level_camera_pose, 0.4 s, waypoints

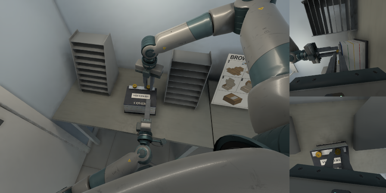R 22 593 467, 0 100 0, 92 0 -38, 22. L 19 602 367, 9 -1 100, 0 100 1, 10. Base. Camera 713, 0 83 56, 100 0 0
R505648367500600500592500462022 L505651342509499600500600501010 B500500500

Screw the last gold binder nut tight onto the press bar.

R506648367500600500524500403000 L505652342509500600500600500011
